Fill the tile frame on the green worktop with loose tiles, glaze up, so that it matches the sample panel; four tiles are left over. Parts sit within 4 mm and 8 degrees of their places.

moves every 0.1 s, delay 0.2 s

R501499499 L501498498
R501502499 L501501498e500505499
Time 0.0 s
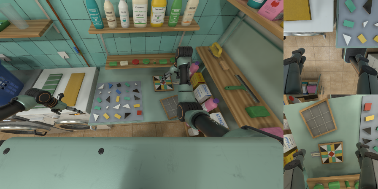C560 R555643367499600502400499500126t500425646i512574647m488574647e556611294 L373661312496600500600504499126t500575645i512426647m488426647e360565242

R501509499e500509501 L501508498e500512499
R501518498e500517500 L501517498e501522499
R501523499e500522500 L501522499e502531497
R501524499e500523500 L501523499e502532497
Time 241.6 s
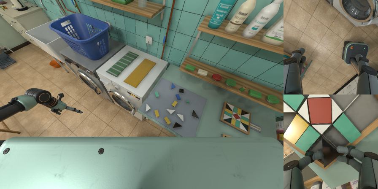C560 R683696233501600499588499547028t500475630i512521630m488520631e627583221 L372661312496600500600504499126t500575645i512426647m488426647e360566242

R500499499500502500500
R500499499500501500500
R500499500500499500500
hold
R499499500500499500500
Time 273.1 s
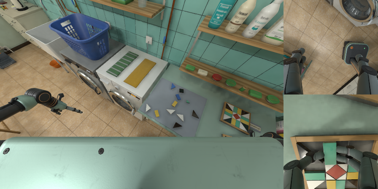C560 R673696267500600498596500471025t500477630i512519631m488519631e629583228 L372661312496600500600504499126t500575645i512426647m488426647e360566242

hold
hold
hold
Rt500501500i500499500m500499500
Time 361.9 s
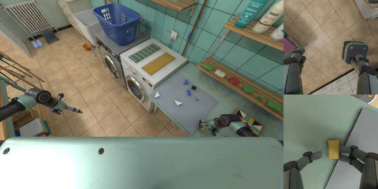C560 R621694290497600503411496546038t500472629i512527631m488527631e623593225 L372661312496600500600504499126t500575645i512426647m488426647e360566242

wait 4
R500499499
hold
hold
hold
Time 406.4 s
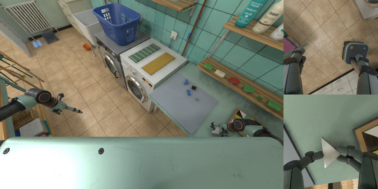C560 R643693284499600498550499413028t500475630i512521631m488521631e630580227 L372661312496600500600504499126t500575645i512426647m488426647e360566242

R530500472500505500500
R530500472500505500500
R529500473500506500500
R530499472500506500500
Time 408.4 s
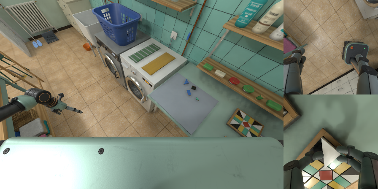C560 R689693241498600498520499402028t500475630i512521631m488521631e628584226 L372661312496600500600504499126t500575645i512426647m488426647e360566242

hold
R499499499
hold
R499499500
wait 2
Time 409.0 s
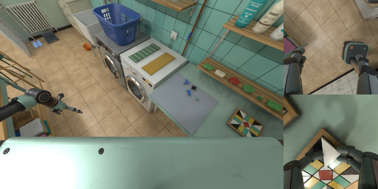C560 R689693241498600498520499402028t500475630i512521631m488521631e628584226 L372661312496600500600504499126t500575645i512426647m488426647e360566242

R500501499
R499502499501499500500t500502499i500499499m500498499
R499503499
Rt500501500
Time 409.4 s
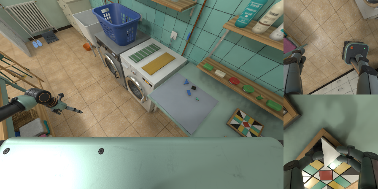C560 R689694242498600499520499402028t500475630i512521631m488521631e628584226 L372661312496600500600504499126t500575645i512426647m488426647e360566242

R499501499500501500500m500499499
R500500499500502500500
hold
hold
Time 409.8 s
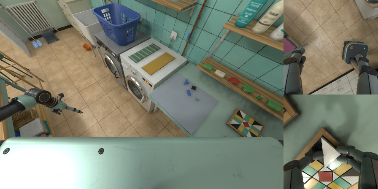C560 R689695241498600499520500402029t500475630i512521630m488521630e628585227 L372661312496600500600504499126t500575645i512426647m488426647e360566242

hold
R499499499i500499500
hold
hold
hold
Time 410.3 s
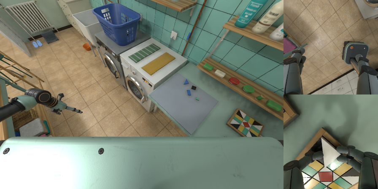C560 R689695241498600499519500402029t500475630i512521630m488521630e627585227 L372661312496600500600504499126t500575645i512426647m488426647e360566242

hold
hold
R499498500
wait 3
R500500499m500499500
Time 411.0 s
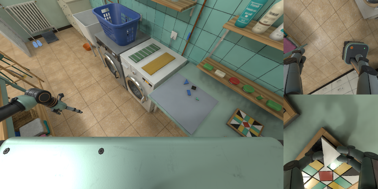C560 R689694241498600499519500402029t500475630i512521631m488521630e628585226 L372661312496600500600504499126t500575645i512426647m488426647e360566242

Rt500500499i500499500m500499500
Rt500498500i500502500m500502500
Rt500497500i500503500m500503500
Rt500496500i500505500m500505500
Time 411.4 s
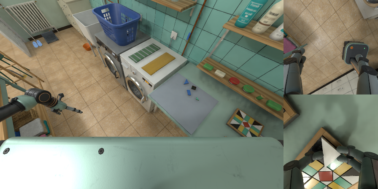C560 R689695241498600499519500402029t500475630i512521631m488521631e628585226 L372661312496600500600504499126t500575645i512426647m488426647e360566242

Ri500505500m500505500
hold
hold
Rt500501500
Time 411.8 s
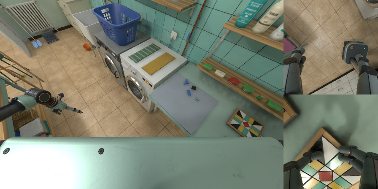C560 R689694241498600499519500402038t500471630i512526631m488526631e628585226 L372661312496600500600504499126t500575645i512426647m488426647e360566242

Rt500501500
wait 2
R500498500
R499497499
R500495499
R500493499
R501491500
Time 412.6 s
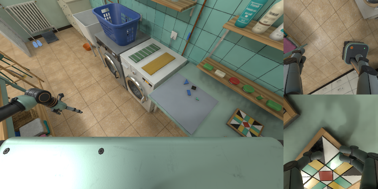C560 R689694241498600499519500402039t500471630i512527631m488527631e628584226 L372661312496600500600504499126t500575645i512426647m488426647e360566242

R500490500
R499491499
R499493500
R499496500
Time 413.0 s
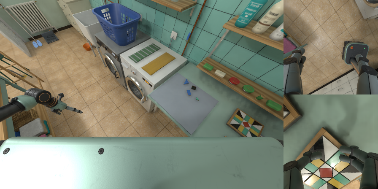C560 R689691241498600499519500402039t500471630i512527631m488527631e630580225 L372661312496600500600504499126t500575645i512426647m488426647e360566242

hold
hold
R499499499
hold
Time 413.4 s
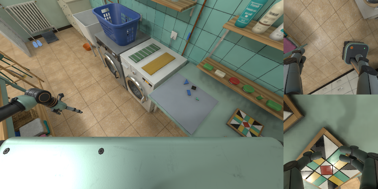C560 R689689241498600499519500402039t500471630i512527631m488527631e631577225 L372661312496600500600504499126t500575645i512426647m488426647e360566242

hold
hold
R500497499 L500497499e500498500
R500491499e500492500 L500491499e500492500
R500483499e500484500 L499483499e500484500
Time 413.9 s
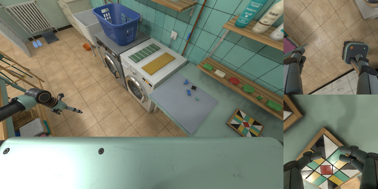C560 R689689241498600499519500402039t500471630i512527631m488527631e631576225 L372661312496600500600504499126t500575645i512426647m488426647e360566242

R500476500e501475500 L499476499e499471503
R499471500e503468501 L499472499e496453512
R499472499e503470501 L500473499e497454512
R500475499e501475501 L500475500e498465508
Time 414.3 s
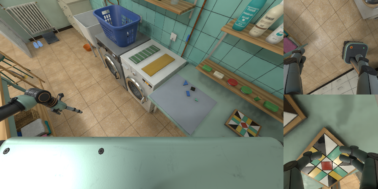C560 R689689241498600499519500402039t500471630i512527631m488527631e631576225 L372660312496600500600504499126t500575645i512426647m488426647e360565243

R500477500e500478500 L500477500e500476501
R499478499e500480500 L499478499e500482498
R499483499e497487499 L499483498e504504486
R499490499e496495499 L499491499e504513486
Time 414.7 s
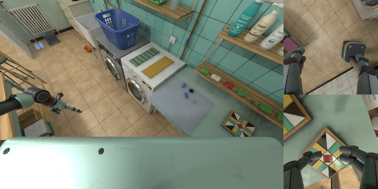C560 R689687241498600499519500402039t500471630i512527631m488527631e632573225 L372659312496600500600504499126t500575645i512426647m488426647e359558245

Le503511493
hold
L500499500
hold
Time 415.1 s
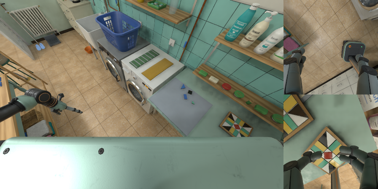C560 R689689241498600499519500402039t500471630i512527631m488527631e631576225 L372661312496600500600504499126t500575645i512426647m488426647e360566242

Rt500498500i500502500m500503500
R500498499t500493504i500511508m500511508
R500495499t500488512i500514515m500514515
R500492499t500475515i500520514m500520514
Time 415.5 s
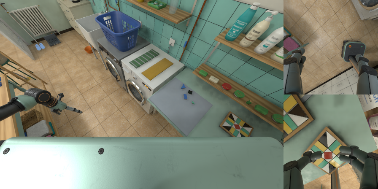C560 R689689241498600499519500402039t500471630i512528631m488527631e631576224 L372661312496600500600504499126t500575645i512426647m488426647e360565242

R500490499t500472511i500525508m500525508
R500490500t500471505i500529503m500529503
R500489500t500478502i500524501m500524501
R499490500t500485500i500515500m500515500
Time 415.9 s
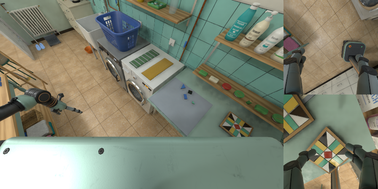C560 R689686241498600499519500402083t500449645i512549646m488549646e633572225 L372661312496600500600504499126t500575645i512426647m488426647e360565243

R499491499i500506500m500506500
R499493499i500502500
R500495499
R500497500
